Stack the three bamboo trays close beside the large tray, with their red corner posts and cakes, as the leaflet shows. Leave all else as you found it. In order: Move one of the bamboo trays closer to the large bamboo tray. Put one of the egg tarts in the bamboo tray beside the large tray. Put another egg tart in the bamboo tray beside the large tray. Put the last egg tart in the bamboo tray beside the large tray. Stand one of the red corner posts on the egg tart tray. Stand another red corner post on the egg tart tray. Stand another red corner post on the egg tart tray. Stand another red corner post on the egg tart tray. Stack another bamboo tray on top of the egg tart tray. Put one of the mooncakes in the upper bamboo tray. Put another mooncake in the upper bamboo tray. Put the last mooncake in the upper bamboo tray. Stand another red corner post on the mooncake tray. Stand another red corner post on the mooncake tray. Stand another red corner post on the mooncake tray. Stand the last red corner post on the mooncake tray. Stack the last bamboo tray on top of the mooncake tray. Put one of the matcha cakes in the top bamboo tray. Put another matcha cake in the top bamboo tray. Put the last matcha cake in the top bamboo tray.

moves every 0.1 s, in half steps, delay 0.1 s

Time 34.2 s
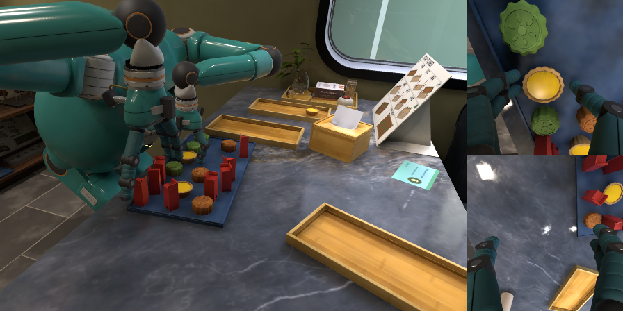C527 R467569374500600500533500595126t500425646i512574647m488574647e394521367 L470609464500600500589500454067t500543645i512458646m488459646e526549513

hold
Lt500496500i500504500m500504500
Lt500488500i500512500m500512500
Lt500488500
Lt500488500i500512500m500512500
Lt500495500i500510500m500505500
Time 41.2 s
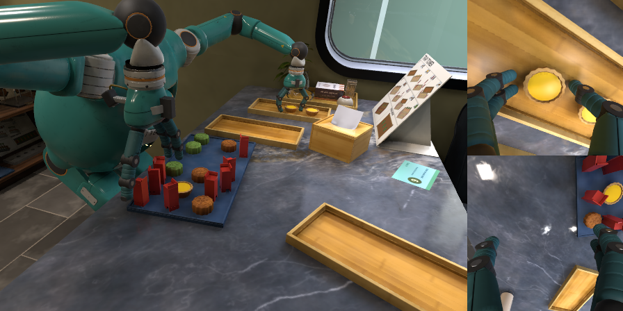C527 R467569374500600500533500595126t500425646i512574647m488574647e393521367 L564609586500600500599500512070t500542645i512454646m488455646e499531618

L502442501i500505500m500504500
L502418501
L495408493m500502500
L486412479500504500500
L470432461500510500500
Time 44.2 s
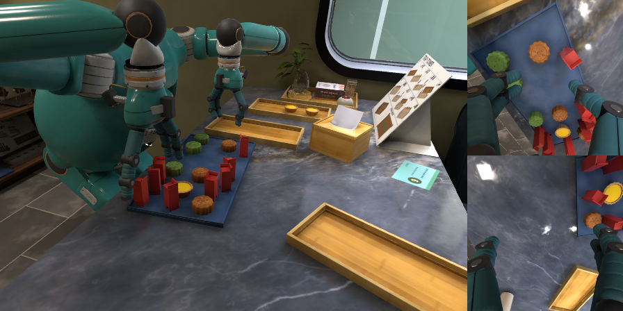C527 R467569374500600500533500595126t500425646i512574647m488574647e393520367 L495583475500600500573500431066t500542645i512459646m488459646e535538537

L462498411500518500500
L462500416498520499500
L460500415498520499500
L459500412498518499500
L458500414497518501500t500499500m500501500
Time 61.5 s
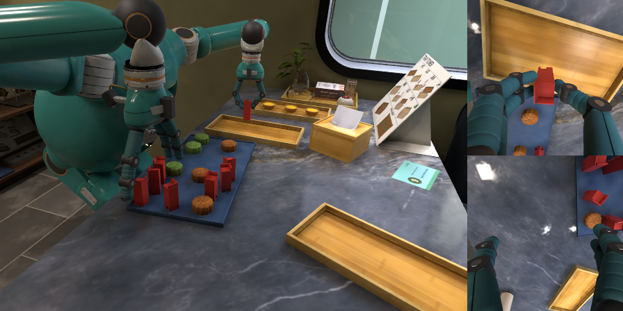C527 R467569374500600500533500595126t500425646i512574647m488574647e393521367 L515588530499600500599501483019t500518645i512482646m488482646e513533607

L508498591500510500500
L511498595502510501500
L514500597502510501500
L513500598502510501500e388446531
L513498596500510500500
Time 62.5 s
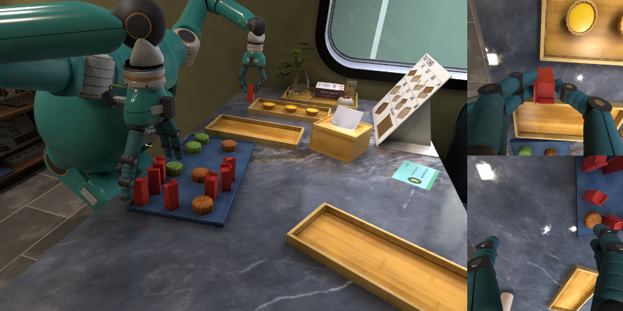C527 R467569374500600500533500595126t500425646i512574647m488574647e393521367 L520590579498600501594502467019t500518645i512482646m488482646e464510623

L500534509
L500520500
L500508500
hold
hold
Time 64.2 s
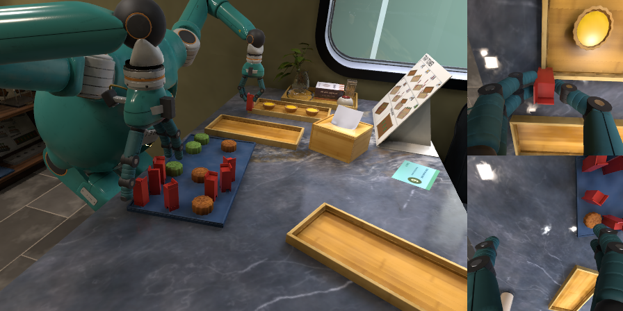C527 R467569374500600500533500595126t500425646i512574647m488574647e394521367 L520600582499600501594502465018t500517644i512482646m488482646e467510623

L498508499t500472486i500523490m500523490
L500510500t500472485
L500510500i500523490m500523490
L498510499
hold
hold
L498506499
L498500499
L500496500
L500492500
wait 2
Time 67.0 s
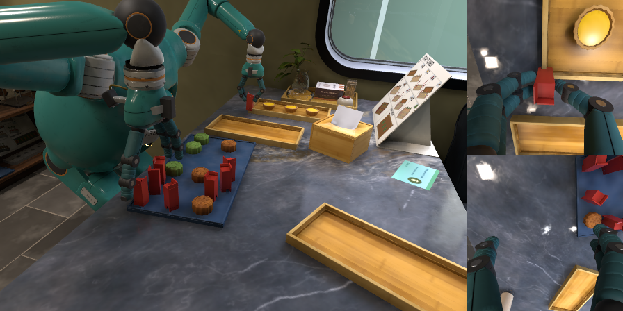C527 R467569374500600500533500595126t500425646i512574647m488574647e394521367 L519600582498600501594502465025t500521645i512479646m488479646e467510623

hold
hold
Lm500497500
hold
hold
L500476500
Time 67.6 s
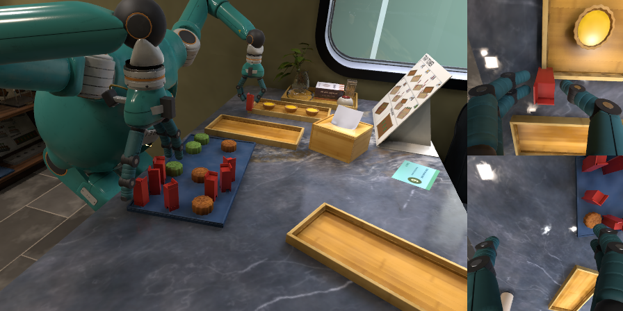C527 R467569374500600500533500595126t500425646i512574647m488574647e394521367 L519600582498600501594502465041t500530645i512471646m488471646e467510623

L500450500499500497500e473498504
L499428497499502497500
L499418488498506499500
L496434464498516499500
L491462442500528500500
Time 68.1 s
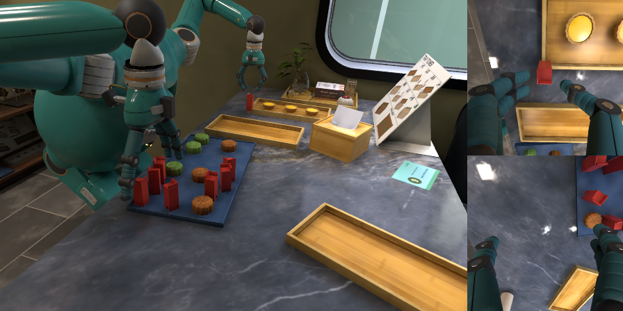C527 R467569374500600500533500595126t500425646i512574647m488574647e393521367 L519583580500600500592500462041t500530645i512471646m488471646e461509624

L490484430500534500500
L489496428499534502500
L489500428499534502500e571530497
L489500428500534500500
L491500428500534500500
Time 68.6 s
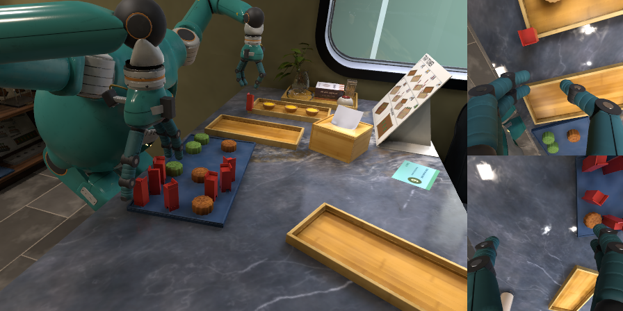C527 R467569374500600500533500595126t500425646i512574647m488574647e394521367 L517580561500600500576500435041t500530645i512471646m488471646e479516623

L490502430497532501500
L490504430497534501500
L488502429500534500500
L489502428500534500500m500501500
L490502426500534500500e594540437
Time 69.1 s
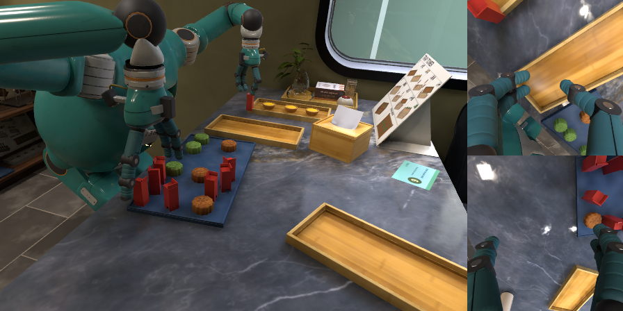C527 R467569374500600500533500595126t500425646i512574647m488574647e394521367 L514580541500600500552500414041t500530645i512471646m488471646e504527613

L489500428500534500500
L489498428500534500500
L489498428500534500500
L489500428500532500500
L489502428499532502500
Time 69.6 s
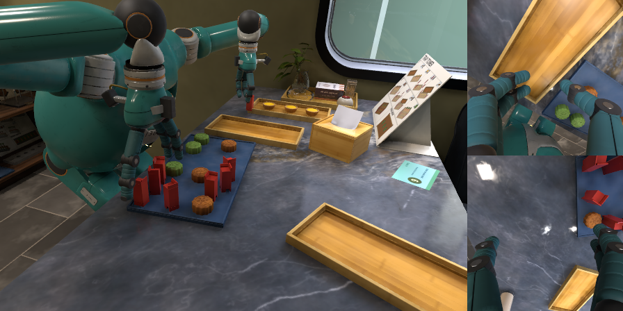C527 R467569374500600500533500595126t500425646i512574647m488574647e394521367 L511580521500600500522500402041t500530645i512471646m488472646e525536591

L491502428497534501500
L491500428498534499500
L493498429500534500500e529508416
L491500428500534500500e520488420
L490500430498534499500e512482426
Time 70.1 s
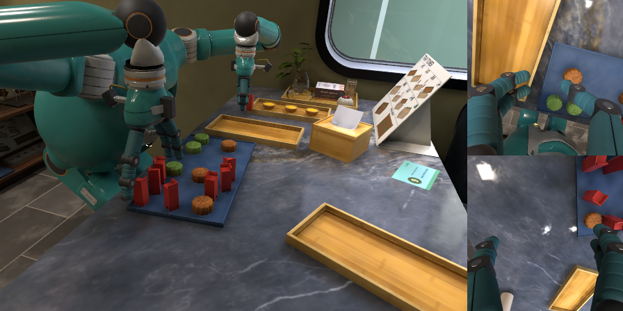C527 R467569374500600500533500595126t500425646i512574647m488574647e394522367 L509580502499600500490500400041t500530645i512471646m488472646e534538568

L488498429498534499500i500501500
L488500429500534500500
L490502430500534500500e501482431
L494500432498534499500
L494498432498534499500e496488437
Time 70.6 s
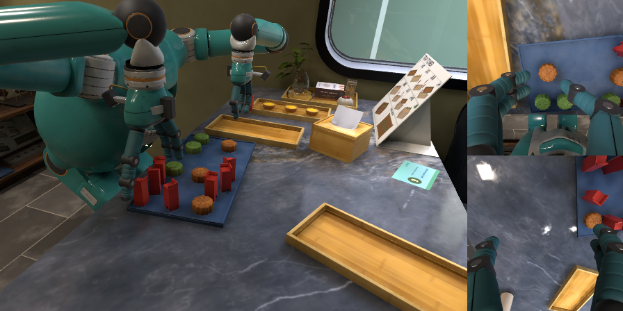C527 R467569374500600500533500595126t500425646i512574647m488574647e393520367 L506580482500600501459501409040t500530645i512472646m488472646e535534548

L492502431499534502500
L488498429500532500500
L487498428498532499500
L487500427498534499500
L488502429498534499500
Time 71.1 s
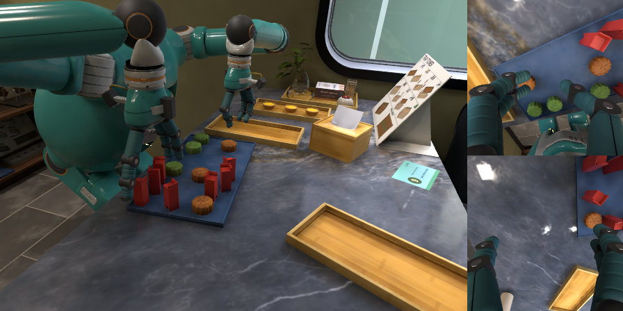C527 R467569374500600500533500595126t500425646i512574647m488574647e393520367 L503580463500600501432500426040t500530645i512472646m488472646e532535528

L488502429498534499500
L489500428497534501500
L489500428499534502500t500497500i500502500m500503500
L489502428500534500500t500501500i500499500m500500501
L487502427498534499500t500496500i500503500m500503500
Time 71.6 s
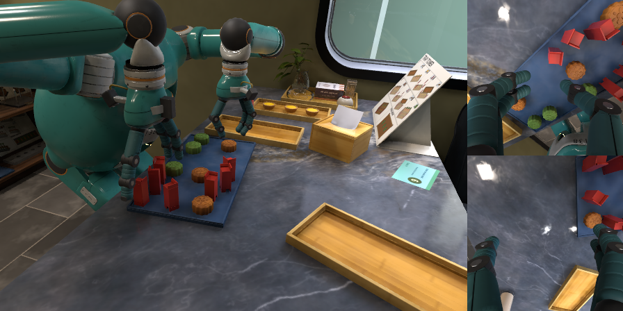C527 R467569374500600500533500595126t500425646i512574647m488574647e393520367 L500580443499600501412500452038t500528645i512473646m488473646e525535510

L487502431498532499500t500501500i500499500m500499500
L490516444498526499500
L495536457498520499500t500501500m500499500
L497544479
L499540493498504499500
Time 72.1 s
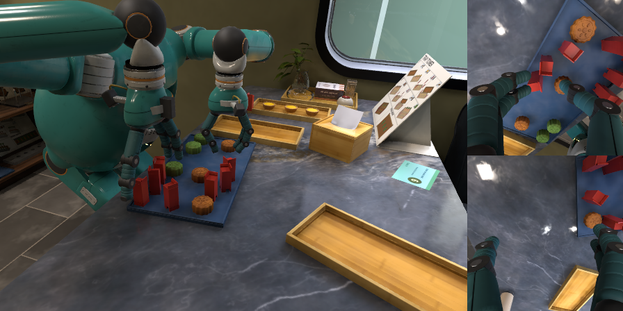C527 R467569374500600500533500595126t500425646i512574647m488574647e393520367 L498586428500600501403500474039t500529645i512472646m488473647e517537500

L500524500
hold
hold
L502506501
L502516501
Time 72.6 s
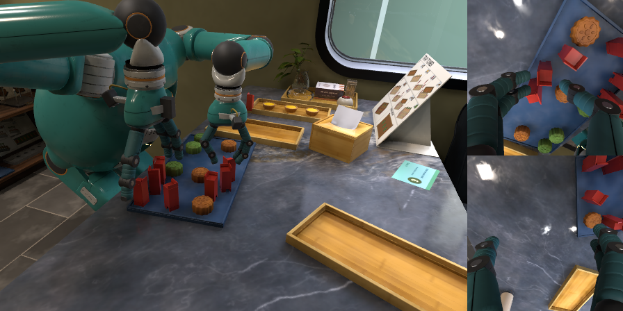C527 R467569374500600500533500595126t500425646i512574647m488574647e393520367 L498590428500600500403500475039t500529645i512472646m488473647e518539500

L501524503
L501528503
L501530503
L500528500
L498524499
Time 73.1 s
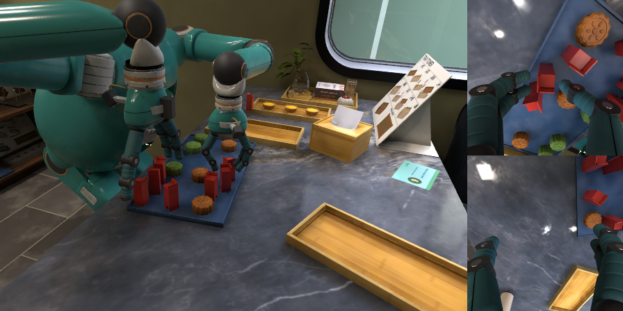C527 R467569374500600500533500595126t500425646i512574647m488574647e393520367 L498597429500600500403500475039t500529645i512472646m488473647e518544500

L500516500
L500508500
hold
hold
Lt500496500i500503500m500504500
Lt500489500i500511500m500512500
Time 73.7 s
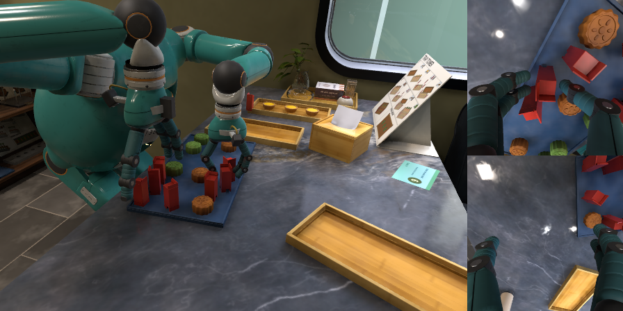C527 R467569374500600500533500595126t500425646i512574647m488574647e393520367 L498600428500600500403500475039t500528645i512472646m488473647e518545500

Lt500489500i500511500m500512500
Lt500489500i500511500m500511500
Lt500501500i500505500m500502500
Lt500495498i500503499m500505498
Lt500488495i500507497m500509496
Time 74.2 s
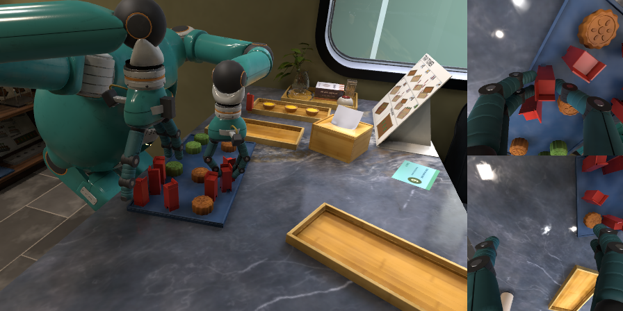C527 R467569374500600500533500595126t500425646i512574647m488574647e393520367 L498600428500600500403500475022t500521646i512481647m488482648e518545500

Lt500482493i500510496m500512495
hold
Li500512496m500513496
hold
hold
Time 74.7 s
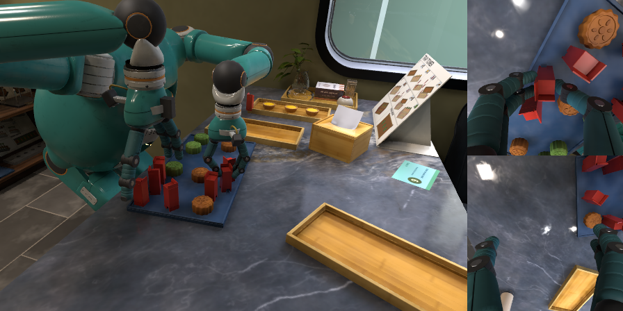C527 R467569374500600500533500595126t500425646i512574647m488574647e393520367 L498600428500600500403500475019t500519645i512482646m488483647e518545500

L500478500
L502454501
L502430501
L501414503
L504412515500498500500
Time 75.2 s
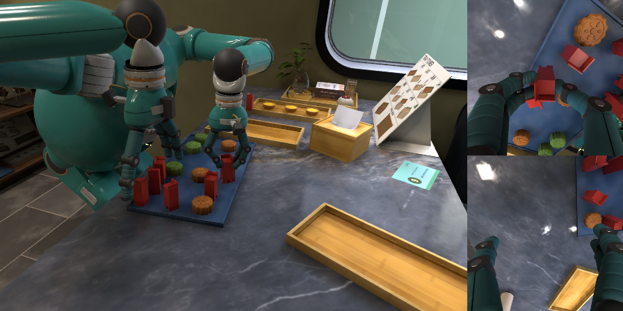C527 R467569374500600500533500595126t500425646i512574647m488574647e393520367 L498588429500600500403500475019t500519645i512482646m488483647e518537500

L509424531502494501500
L516452557502492501500e530462548
L521480578500488500500e540466572
L521494589500486500500
L519498592502488501500
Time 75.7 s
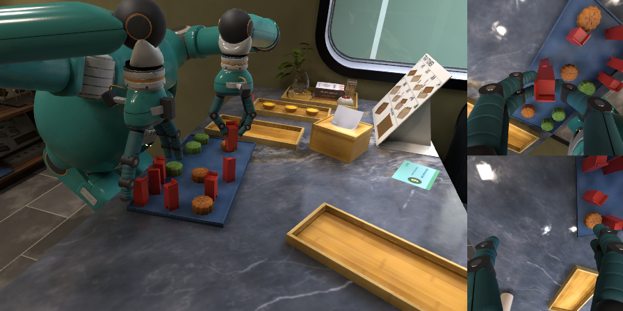C527 R467569374500600500533500595126t500425646i512574647m488574647e393521367 L502575443500600500405500468019t500519645i512482646m488483647e526528515

L522502591502488501500
L524500590502486501500
L524500590502486501500
L522500589502488501500
L521502589502488501500
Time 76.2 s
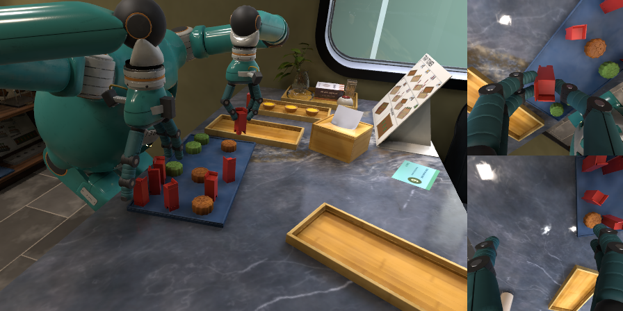C527 R467569374500600500533500595126t500425646i512574647m488574647e393521367 L508575467500600500410500457019t500519645i512482646m488483647e534530539

L523502588500486500500e507498593
L523502588500486500500
L522500589502488501500
L522500591502488501500
L522498591502488501500
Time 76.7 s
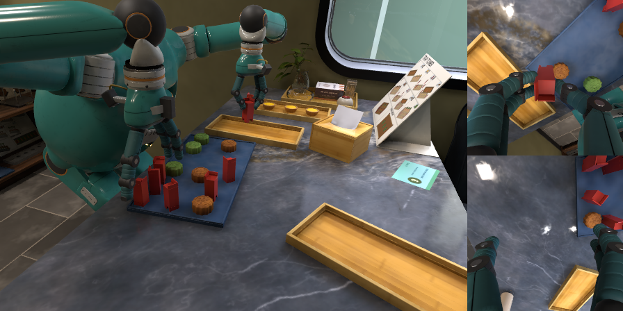C527 R467569374500600500533500595126t500425646i512574647m488574647e393521367 L514575492500600500416500446019t500519645i512482646m488483647e534530566

L522498591502488501500e471492602
L522500589500486500500
L521498589500486500500
L518498589502488501500
L515498590502488501500
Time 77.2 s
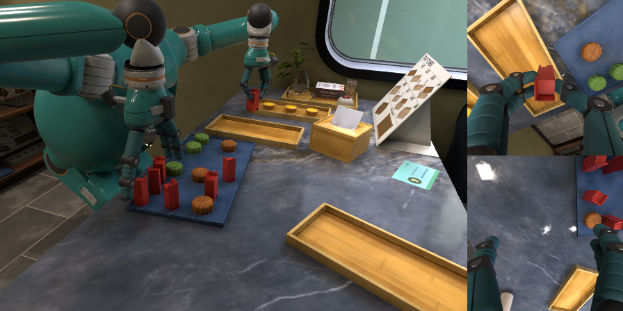C527 R467569374500600500533500595126t500425646i512574647m488574647e393521367 L519575517500600499423499436019t500519645i512482646m488483647e523528593

L515500590503486499500
L513502589501486498500
L513502591500488500500
L512500593502488501500
L512498593503486499500
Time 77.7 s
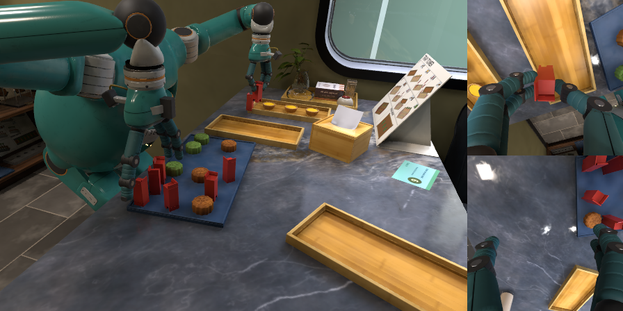C527 R467569374500600500533500595126t500425646i512574647m488574647e393521367 L523575542500600500431500427019t500519645i512482646m488483647e500524615

L511496590501486498500
L512496589501488498500
L511500590500488500500e415482527
L511502590500486500500
L509500589501486498500
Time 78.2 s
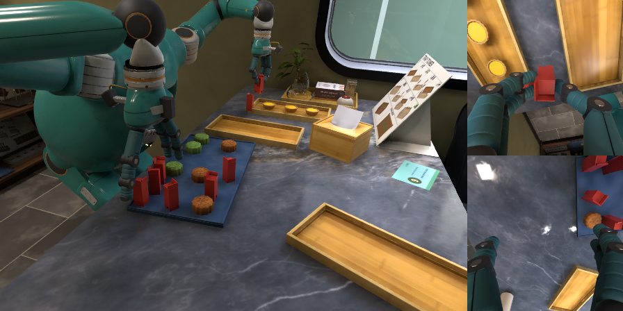C527 R467569374500600500533500595126t500425646i512574647m488574647e393521367 L526575567500600500441500419019t500519645i512482646m488483647e476518624

L508500591503488499500e436492513
L509500594503488499500
L511500595500486500500
L512500593500486500500e461498503
L512500593503488499500
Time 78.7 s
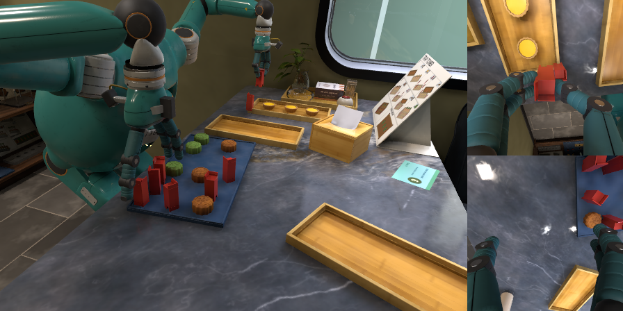C527 R467569374500600500533500595126t500425646i512574647m488574647e393521367 L528574592501600500452500412019t500519645i512482646m488483647e461516626

L512502593503488499500
L511508590503488499500
L508532573501490498500
L506558555501492498500
L504572529
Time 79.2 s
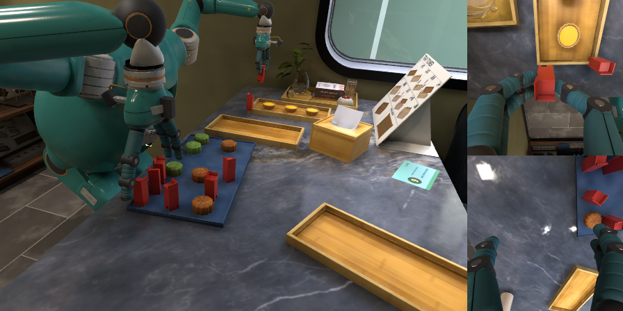C527 R467569374500600500533500595126t500425646i512574647m488574647e393521367 L531579614501600501461501408019t500519645i512482646m488483647e457515626

L501572507
L499558497
L499540497
L499520497
hold
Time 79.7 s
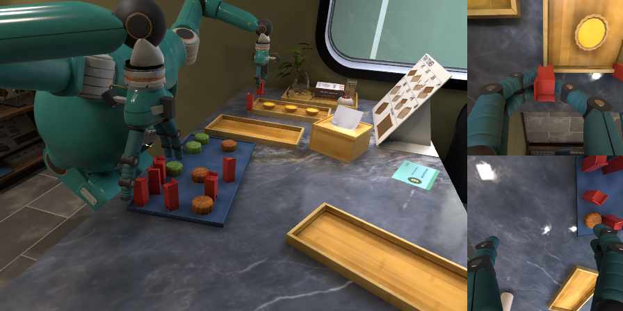C527 R467569374500600500533500595126t500425646i512574647m488574647e393521367 L531595617501600501462502407019t500519645i512482646m488483647e459515626

hold
hold
L498504499500498500500
L498510499
L498512499
L499512497
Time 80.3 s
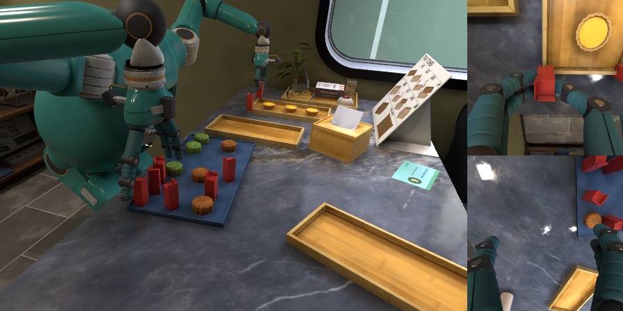C527 R467569374500600500533500595126t500425646i512574647m488574647e394521367 L531596616501600501463502407019t500519645i512482646m488483647e459515626

L499510497
L500510500
L500508500
L500506500
hold
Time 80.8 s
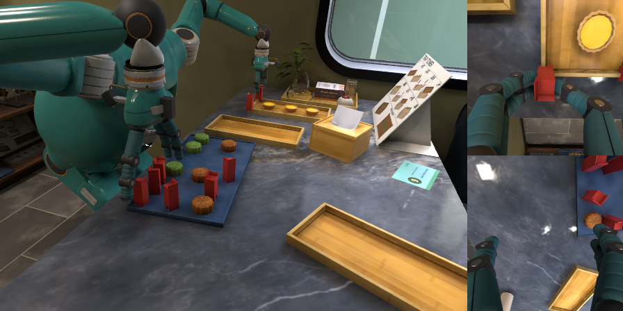C527 R467569374500600500533500595126t500425646i512574647m488574647e394521367 L531599616501600502463502407019t500519645i512482646m488483647e460515626

hold
Lt500488496i500509497m500510496
Lt500496499i500503499m500503499
Lt500501500i500499500m500499500
Lt500502500i500498500m500498500
Lt500503500i500497500m500497500
Lt500504500i500496500m500496500
Lt500510500i500491500m500490500
Lt500508500
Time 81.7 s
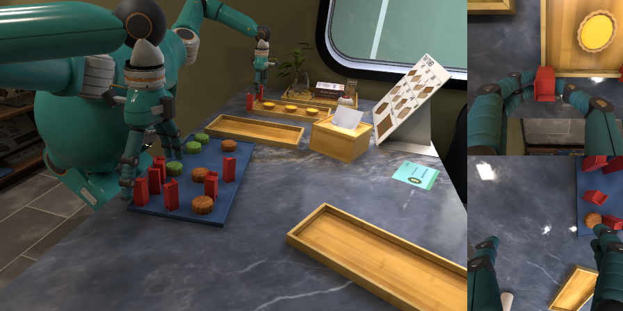C527 R467569374500600500533500595126t500425646i512574647m488574647e394521367 L531599616501600502463502407028t500523646i512478647m488478647e460515626

Lt500505500i500495500
hold
hold
hold
L500476500499500502500
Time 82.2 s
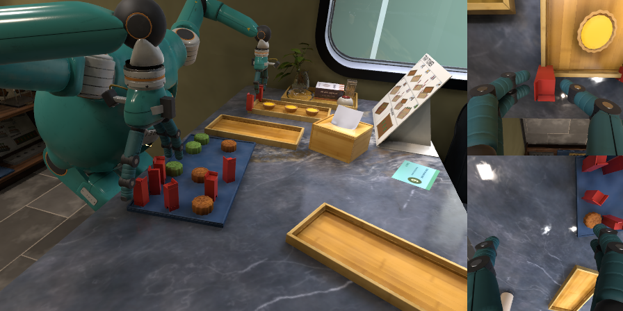C527 R467569374500600500533500595126t500425646i512574647m488574647e394521367 L531599616501600502463502407042t500530646i512471647m488471647e460515626

L500450500e487502503
L498428495499500502500
L498420481497500501500
L494438450
L490464421499500502500
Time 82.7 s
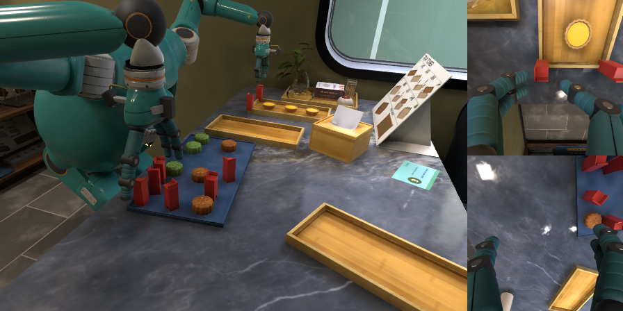C527 R467569374500600500533500595126t500425646i512574647m488574647e393521367 L530582611501600500463500407042t500530646i512471647m488470647e457514626

L487486406e518504500
L487500402
L487504397
L484502398499498502500
L484498398
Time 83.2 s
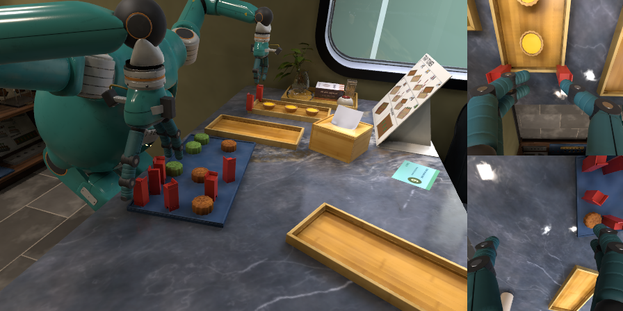C527 R467569374500600500533500595126t500425646i512574647m488574647e394521367 L526581584500600501463501407042t500530646i512471647m488470647e465515625

L484498398498498499500m500501500e563516496
L485500401498498499500
L487500402
L486502403499498502500
L487500404
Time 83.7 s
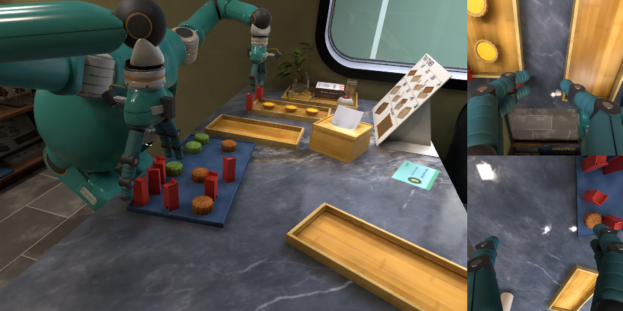C527 R467569374500600500533500595126t500425646i512574647m488574647e393521367 L522580557500600500465500406041t500530646i512471647m488471647e486520622

L488498403
L488498403
L487500402498498499500
L486502403
L482500402499498502500e588524405
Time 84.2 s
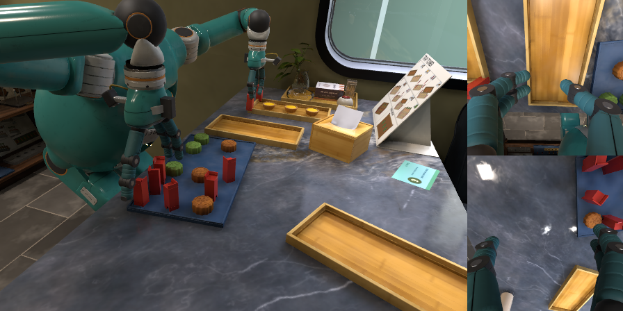C527 R467569374500600500533500595126t500425646i512574647m488574647e393521367 L519580530500600500466500406041t500530646i512471647m488471647e514529604

L478498400
L478496402500498500500
L474500404t500499500
L471502405e543502392
L470500404
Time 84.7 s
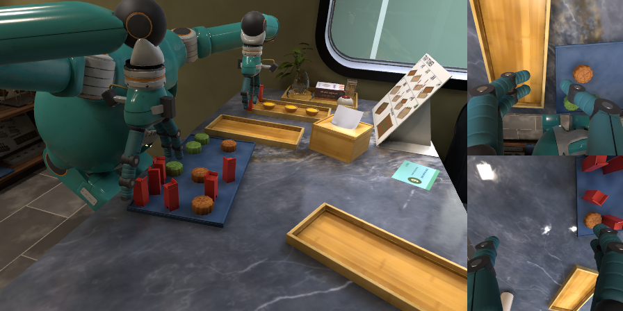C527 R467569374500600500533500595126t500425646i512574647m488574647e394521367 L512580504500600501467500406041t500529646i512471647m488471647e532533575

L471498405498498499500
L473500406
L476500405
L476502405
L474500404500498500500
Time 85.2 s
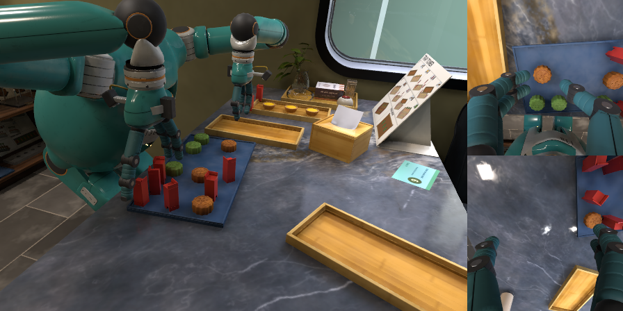C527 R467569374500600500533500595126t500425646i512574647m488574647e394521367 L505580477500600500468500405040t500529646i512471647m488471647e535533545

L475500403e485490405
L475500403
L474500404497498501500
L474500404
L475502403i500501500m500501500
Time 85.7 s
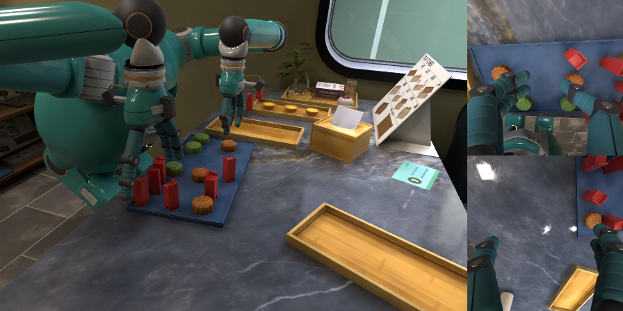C527 R467569374500600500533500595126t500425646i512574647m488574647e394522367 L498580451499600501470500405040t500529646i512471647m488471647e528531519

L474502400
L473500402498498499500
L474498404
L476502410
L481520426
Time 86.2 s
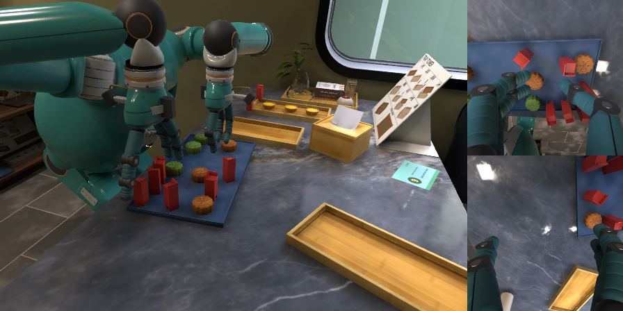C527 R467569374500600500533500595126t500425646i512574647m488574647e394522367 L491580425499600501471501404040t500529646i512472647m488472647e513531495

L487538446
L496544473
L500540491
L503524499
hold
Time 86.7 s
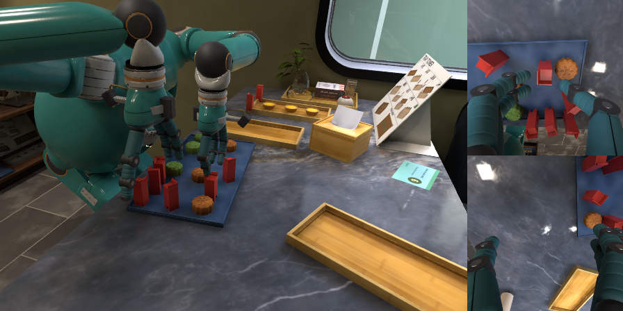C527 R467569374500600500533500595126t500425646i512574647m488574647e394522367 L490590417499600500471500404040t500529646i512472647m488472647e508536490

hold
hold
L499506502500498500500
L499514502500496500500
L497522501500496500500
L498528499
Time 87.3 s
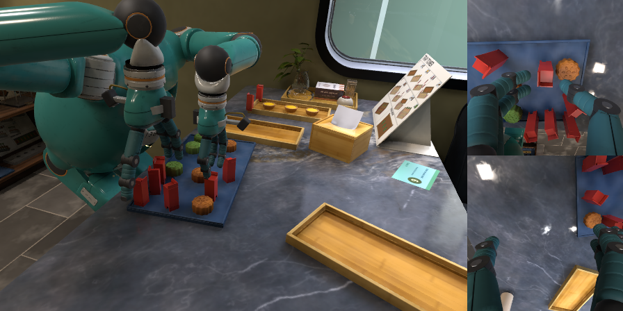C527 R467569374500600500533500595126t500425646i512574647m488574647e394522367 L490592418499600500472500404040t500529646i512472647m488472647e508537490

L498532499
L500532500
L499524497
L499516497
hold
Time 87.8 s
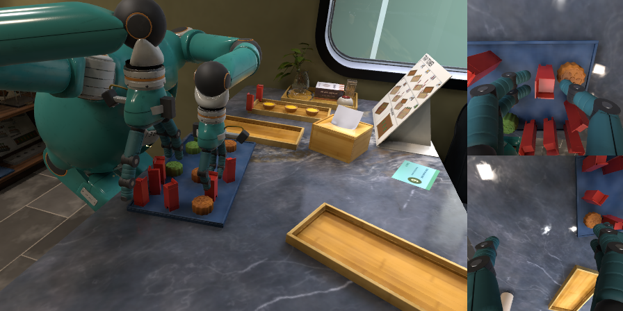C527 R467569374500600500533500595126t500425646i512574647m488574647e394522367 L489599417499600500473500404040t500529646i512472647m488472647e508541490

L502502501
Lt500496500i500504500m500505500
Lt500488500i500512500m500513500
Lt500488500i500512500m500513500
Lt500494500i500505500m500505499
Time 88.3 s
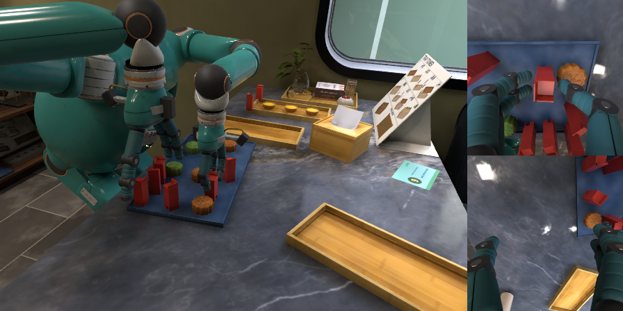C527 R467569374500600500533500595126t500425646i512574647m488574647e394522367 L489600417499600500473500404026t500522646i512478647m488479647e508541490

Lt500495498i500504498m500505498
Lt500489495i500508497m500509496
Lt500484493i500512495m500513495
hold
Lt500485494i500513496m500513496
